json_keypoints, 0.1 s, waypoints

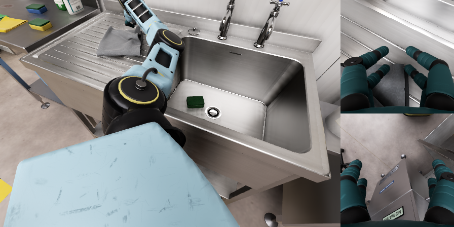R 418 -242 1033, 0 0 -100, 0 100 0, 112, tips 19 -66 131, 19 66 131, -19 66 131, -19 -66 131. L 204 926 952, 18 72 -67, 97 -25 0, 27, tips 19 22 131, 19 -22 131, -19 -21 131, -19 22 131. Camera 78 71 1300, 20 56 -80, 94 -34 0
{"right": {"points": [418.3, -241.3, 1153.3, 418.0, -307.4, 1033.4, 418.0, -175.7, 1033.1], "thumb": [18.6, -65.9, 131.1], "index": [18.6, 65.8, 131.2], "middle": [-18.6, 65.8, 131.2], "ring": [-18.6, -65.8, 131.2]}, "left": {"points": [182.3, 840.3, 1032.5, 227.1, 920.7, 952.0, 181.5, 932.3, 952.0], "thumb": [18.6, 21.7, 131.3], "index": [18.6, -21.6, 131.0], "middle": [-18.6, -21.4, 131.0], "ring": [-18.6, 21.6, 131.3]}}

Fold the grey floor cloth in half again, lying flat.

{"right": {"points": [418.2, -242.1, 1153.1, 418.0, -308.0, 1033.2, 418.0, -176.3, 1033.1], "thumb": [18.6, -65.8, 131.2], "index": [18.6, 65.7, 131.2], "middle": [-18.6, 65.7, 131.2], "ring": [-18.6, -65.7, 131.2]}, "left": {"points": [181.8, 831.0, 1052.1, 230.4, 910.7, 971.8, 176.7, 924.2, 971.8], "thumb": [18.6, 26.7, 131.3], "index": [18.6, -26.6, 131.0], "middle": [-18.6, -27.4, 131.0], "ring": [-18.6, 26.6, 131.3]}}
